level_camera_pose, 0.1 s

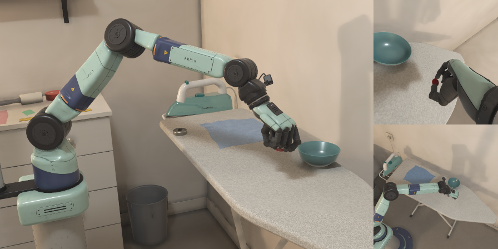R 228 456 1088, -1 100 0, 78 1 -62, 9, tips 18 30 107, 18 62 108, 7 45 65, -10 43 57, -21 41 52. Camera 1418, -2 32 95, 100 5 0
R557614522499600500578501438009t500500500i500500500m500500500r500500500l500500500

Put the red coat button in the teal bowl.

R571614533500600500590500456000t500504498i501494498l500499501
